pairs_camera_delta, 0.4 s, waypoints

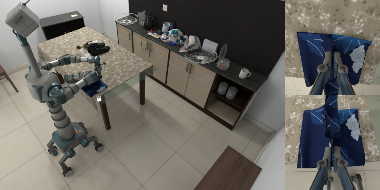R -633 -132 2028, 50 14 86, 71 51 -49, 2. L -492 -228 2133, -3 65 76, 70 56 -45, 2. Base. Camera 2235, 0 -70 -71

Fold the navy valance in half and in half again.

R: position x=-6 y=-3 z=+4 rotation rx=-0.5 ry=+0.4 rz=-0.2 grip=-1 | L: position x=-5 y=-3 z=+4 rotation rx=-0.2 ry=+0.1 rz=-0.2 grip=-2 | base forward=+0 left=+3 turn_left=+0.0
